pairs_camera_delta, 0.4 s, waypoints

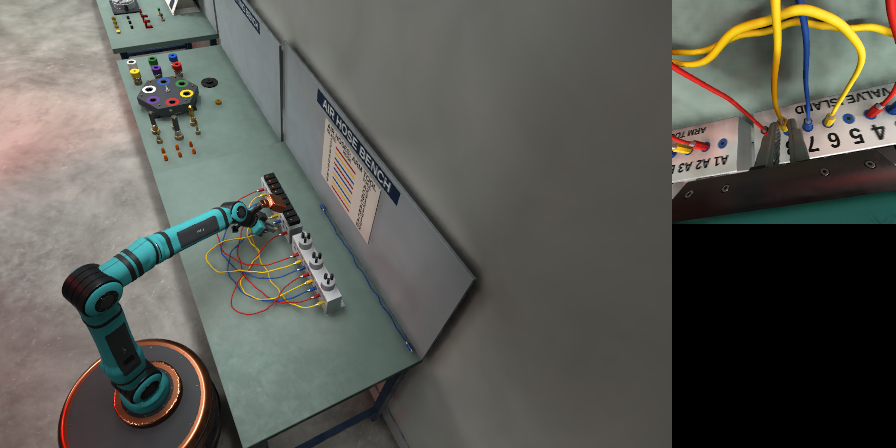R -268 18 1748, 53 27 80, -45 -71 54, 12. Base. Camera 1450, 9 -63 -77

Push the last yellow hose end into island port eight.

position x=+8 y=+0 z=+6 grip=-12 | base forward=+0 left=+0 turn_left=+0.0
